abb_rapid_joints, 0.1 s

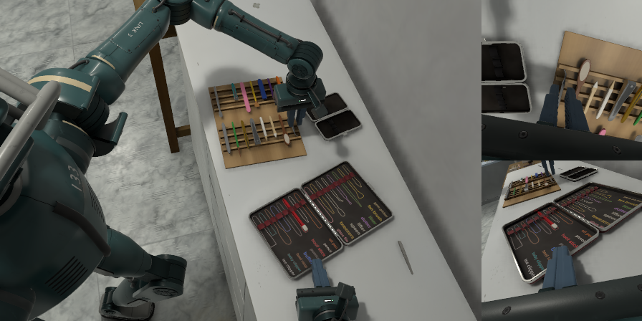R joints 63 8 -71 47 -52 64 -88, 536 100 818, -19 90 -39, 98 21 1, 0. L joints 108 71 -121 89 96 -76 -53, 453 457 836, 0 1 -100, -93 -36 -1, 11. Torso joints 310. Base. Camera 422 -244 1747, -8 52 -85, 99 16 1
T_ROB_R: MoveAbsJ [62.8,7.6,-70.7,47.1,-51.8,64.0,-87.9], vmax, fine, tool0;
T_ROB_R: g_MoveTo 0.0;
T_ROB_L: MoveAbsJ [108.2,70.8,-121.1,89.0,95.9,-76.2,-53.2], vmax, fine, tool0;
T_ROB_L: g_MoveTo 10.7;
Set_torso [309.7];
Set_base [0.0,0.0,0.0];

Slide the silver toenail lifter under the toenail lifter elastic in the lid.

T_ROB_R: MoveAbsJ [62.8,7.4,-71.1,46.6,-52.2,64.0,-87.9], vmax, fine, tool0;
T_ROB_R: g_MoveTo 0.2;
T_ROB_L: MoveAbsJ [108.0,70.6,-121.0,88.8,96.1,-76.1,-53.2], vmax, fine, tool0;
Set_base [-0.1,0.0,0.0];
